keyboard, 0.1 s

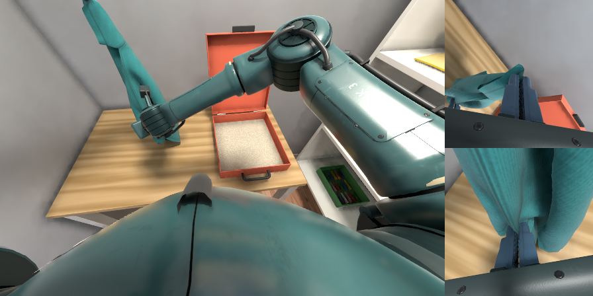R -250 369 381, -49 64 59, 77 0 64, 4. L -276 44 425, -10 66 74, 68 -50 54, 3. Base. Camera 534, 0 80 60, 100 0 0

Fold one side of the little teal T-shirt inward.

L> x3
